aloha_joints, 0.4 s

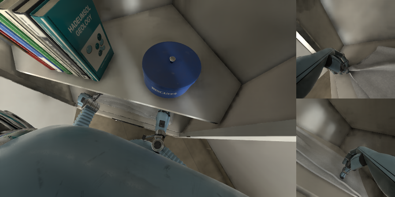R joints 21 21 -60 82 94 52 -63, 449 8 257, 36 15 -92, 92 12 37, 39, tips 16 61 127, 24 117 127, 7 117 127, -11 118 122, -27 120 106. L joints 1 14 19 93 -30 -52 101, 356 523 252, 22 -4 -97, -5 -100 3, 0, tips 16 -85 124, 25 -98 126, 7 -97 126, -11 -95 123, -28 -98 106. Torso joints 41. Camera 265 21 954, 34 13 -93, 37 -93 0
[0.023, 0.242, 0.334, 1.621, -0.517, -0.913, 1.767, 0.00, 0.016, -0.085, 0.124, 0.025, -0.098, 0.126, 0.007, -0.097, 0.126, -0.011, -0.095, 0.123, -0.028, -0.098, 0.106, 0.372, 0.367, -1.047, 1.436, 1.643, 0.901, -1.095, 0.37, 0.016, 0.061, 0.127, 0.024, 0.117, 0.127, 0.007, 0.117, 0.127, -0.011, 0.118, 0.122, -0.027, 0.120, 0.106, 0.041]

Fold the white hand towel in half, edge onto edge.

[0.028, 0.252, 0.342, 1.607, -0.508, -0.904, 1.764, 0.00, 0.018, -0.098, 0.117, 0.023, -0.086, 0.123, 0.006, -0.092, 0.125, -0.011, -0.095, 0.123, -0.027, -0.098, 0.106, 0.373, 0.366, -1.048, 1.432, 1.640, 0.902, -1.090, 0.38, 0.016, 0.060, 0.127, 0.024, 0.117, 0.127, 0.007, 0.117, 0.128, -0.011, 0.117, 0.123, -0.027, 0.120, 0.106, 0.041]
